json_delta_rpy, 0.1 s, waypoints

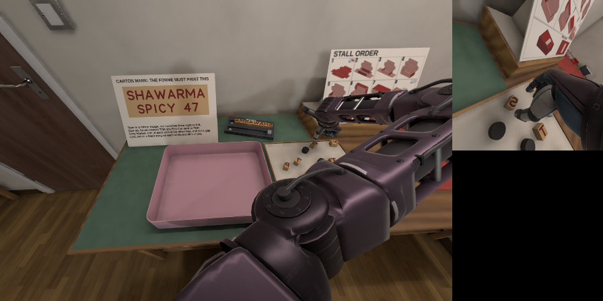R 103 -681 73, 0 0 -100, -31 -95 0, 27, tips 12 12 104, 13 66 105, 6 37 62, -9 34 55, -18 33 50. Base. Head -49 49. Camera 100 -62 523, 43 -50 -75, -76 -65 0

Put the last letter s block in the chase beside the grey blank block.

{"arm": {"position": {"x": 2.4, "y": -2.3, "z": -12.6}, "grip": 0.35, "thumb": {"thumb_x": -0.1, "thumb_y": 0.1, "thumb_z": 0.0}, "index": {"index_x": 0.0, "index_y": 0.3, "index_z": 0.0}, "middle": {"middle_x": 0.0, "middle_y": 0.0, "middle_z": 0.1}, "ring": {"ring_x": -0.1, "ring_y": 0.1, "ring_z": -1.3}, "little": {"little_x": 0.0, "little_y": 0.7, "little_z": -1.3}}, "head": {"pan": 0.1, "tilt": 0.0}}
